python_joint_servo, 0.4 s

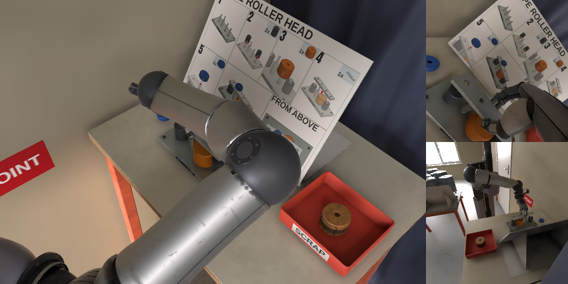R joints 133 40 49 112 -103 -72 101, 523 -152 94, 1 1 -100, 84 -54 0, 26, tips 13 20 104, 20 59 105, 6 59 105, -8 36 46. Torso joints 664. Base. Camera -60 -356 747, 64 19 -75, 28 -96 0
arm.servo_j([2.315, 0.704, 0.847, 1.947, -1.793, -1.265, 1.757])
arm.gripper.move(0.026)
arm.move_thumb(0.013, 0.020, 0.104)
arm.move_index(0.020, 0.059, 0.105)
arm.move_middle(0.006, 0.059, 0.105)
arm.move_ring(-0.008, 0.036, 0.046)
torso.move(0.664)
base.move(0.000, 0.000, 0.000)

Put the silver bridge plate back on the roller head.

arm.servo_j([2.299, 0.703, 0.829, 1.959, -1.822, -1.250, 1.784])
arm.gripper.move(0.012)
arm.move_thumb(0.015, 0.043, 0.097)
arm.move_index(0.019, 0.046, 0.102)
arm.move_middle(0.005, 0.047, 0.101)
arm.move_ring(-0.008, 0.035, 0.047)
